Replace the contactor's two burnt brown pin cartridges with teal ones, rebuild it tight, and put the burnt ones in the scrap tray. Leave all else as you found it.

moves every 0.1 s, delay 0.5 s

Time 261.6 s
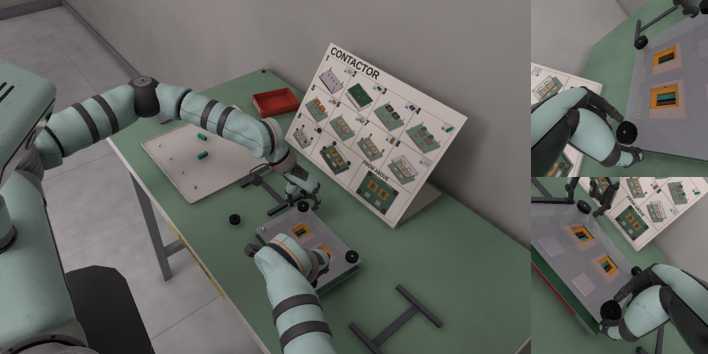C544 R521681364498600502574500567016t513519605i513558605m505536562e513632273 L520682415500600501403500523027t513488605i512434606m506464562e429629448

hold
Rt501513497i502487496m500500497
hold
Rm500500497
hold
hold
Rm500500497
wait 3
Rm500501499
hold
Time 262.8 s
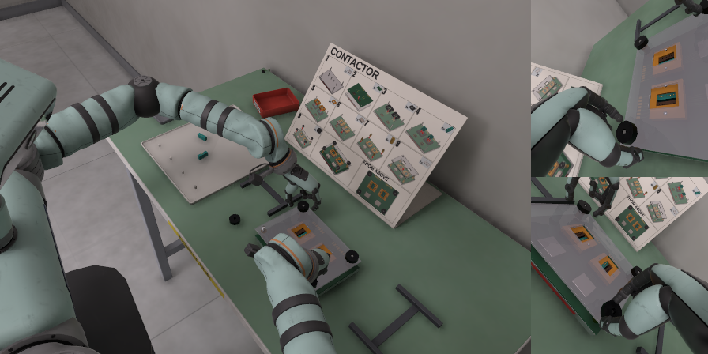C544 R521681364498600502574500567012t513521605i514556605m505536556e513632273 L520682415500600501403500523027t513488605i512434606m506464562e429629448

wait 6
R499499499500498500500
R499499499500492500500
R499498500500487500500t500514496
R499498500500485500500i501487496
R499498499500485500500
R499498499500485500500
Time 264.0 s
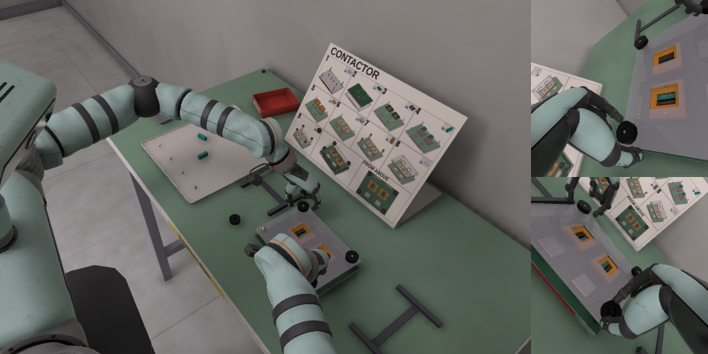C544 R521681364498600502574500567012t513521604i514556605m505537553e513632273 L520682415500600501403500523027t513488605i512434606m506464562e429629448

R499499500500485499500
R499499500501485499500
R499498500501485500500
R499498500500485500500
R499498500500485500500
